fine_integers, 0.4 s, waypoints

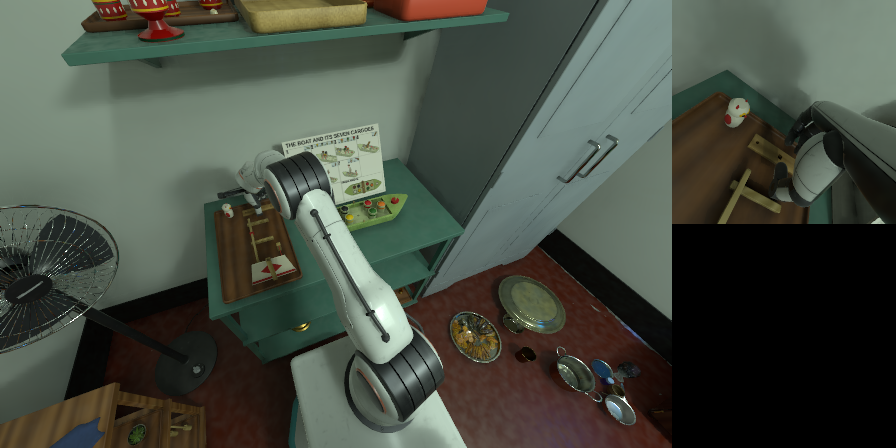R 830 185 25, 0 0 -100, 100 2 0, 21, tips 24 37 154, 24 96 156, 8 62 105, -14 57 94, -30 55 85. Base. Camera 15 130 788, 61 -23 -76, -35 -94 0
82994,18464,2546,-21984,-22408,45,2059,2363,3739,15420,2383,9649,15615,846,6207,10511,-1390,5719,9420,-2968,5521,8463,0,0,0

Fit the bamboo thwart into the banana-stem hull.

83095,18374,378,-21997,-22405,22,2018,2326,3722,15455,2382,9553,15619,840,6230,10509,-1393,5723,9441,-2944,5523,8467,13,-14,2
